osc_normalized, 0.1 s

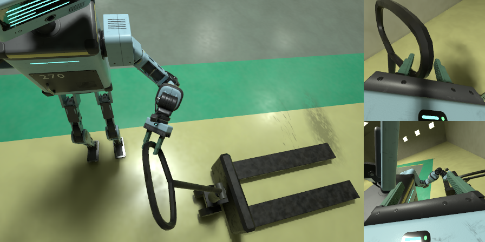R 320 -106 1398, -17 98 -7, 98 16 -14, 110. L 472 320 1038, 72 -45 -53, -66 -67 -34, 51. Camera 824 270 1906, -46 21 -86, 20 97 13

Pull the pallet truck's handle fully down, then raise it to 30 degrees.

[0.000, 0.000, 0.000, 0.000, 0.000, 0.000, -1.00, -0.048, 0.032, 0.033, 0.000, 0.000, 0.000, -0.32]
